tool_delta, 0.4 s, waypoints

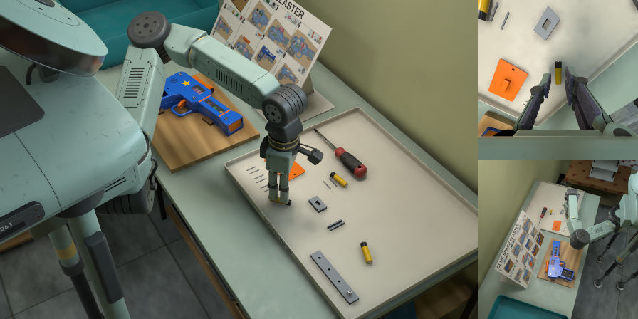R 71 953 853, 0 100 0, -35 0 -94, 26. Base. Camera 1004, -2 71 71, 100 3 0

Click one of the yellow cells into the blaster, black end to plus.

R500500526500500500500
